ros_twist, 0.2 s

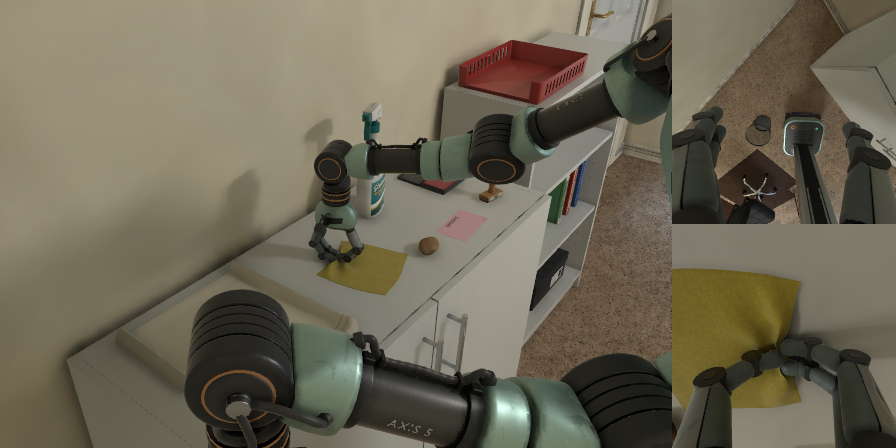R 513 -562 0, 0 0 -100, 87 -49 0, 0, tips 0 -9 130, 12 5 131, -12 4 131. L 656 237 247, 0 0 -100, 0 -100 0, 126, tips 0 75 145, 12 -74 147, -12 -74 147. Camera 624 555 778, -8 -85 -52, -99 10 0

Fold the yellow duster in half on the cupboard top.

right_twist: {linear: {x: -0.006, y: 0.006, z: -0.002}, angular: {x: 0.00, y: 0.00, z: 0.00}}
right_gripper: {position: 0.000}
right_thumb: {thumb_x: 0.000, thumb_y: -0.007, thumb_z: -0.007}
right_index: {index_x: 0.000, index_y: 0.007, index_z: -0.002}
right_middle: {middle_x: 0.000, middle_y: 0.006, middle_z: -0.003}
left_twist: {linear: {x: 0.000, y: 0.000, z: 0.000}, angular: {x: 0.00, y: 0.00, z: 0.00}}
left_gripper: {position: 0.126}
left_thumb: {thumb_x: 0.000, thumb_y: 0.000, thumb_z: 0.000}
left_index: {index_x: 0.000, index_y: 0.000, index_z: 0.000}
left_middle: {middle_x: 0.000, middle_y: 0.000, middle_z: 0.000}
